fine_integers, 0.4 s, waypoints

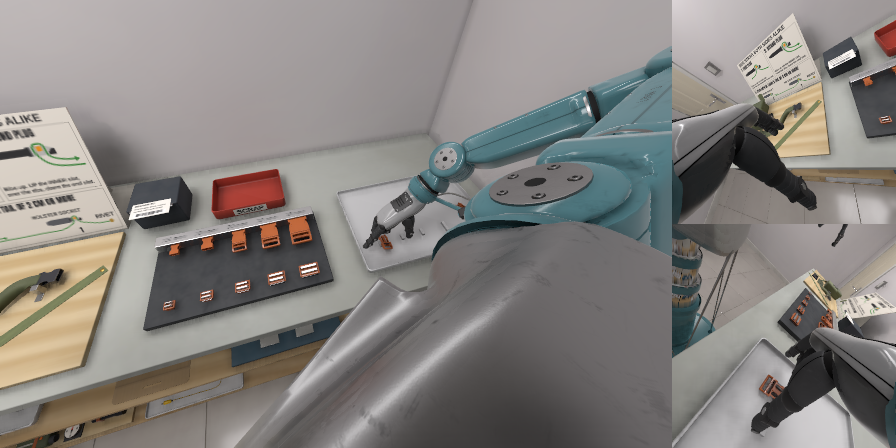R 238 -392 43, 0 0 -100, 55 84 0, 69, tips 15 -12 123, 15 102 125, 6 43 74. L 462 226 227, 0 0 -100, -100 0 0, 96, tips 15 12 123, 21 -106 124, 4 -106 125. Base. Head -49 52. Camera 111 -57 526, 41 -47 -78, -75 -66 0
23790,-39229,4270,8968,30096,7,6934,1547,-1177,12315,1536,10194,12495,610,4319,7391,46239,22634,22682,22215,-22214,-1,9600,1517,1199,12309,2119,-10566,12424,410,-10620,12530,0,0,0,-8504,8993

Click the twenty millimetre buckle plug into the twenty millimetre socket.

23774,-39207,4260,8969,30095,6,4657,1556,617,12120,1536,9094,12495,608,4314,7397,46239,22633,22682,22214,-22214,-1,9600,1517,1199,12309,2119,-10566,12424,410,-10620,12530,0,0,0,-8502,8993
